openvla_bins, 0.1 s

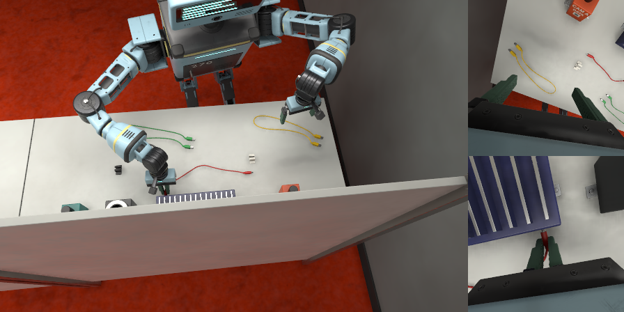R -280 143 1340, 1 62 78, -100 8 -5, 11. L 238 -148 1235, -3 40 92, -95 27 -14, 110. Base. Camera 1341, 3 -40 -92

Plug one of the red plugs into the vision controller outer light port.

128 129 128 128 128 128 0 128 128 128 128 128 128 255 128 128 128
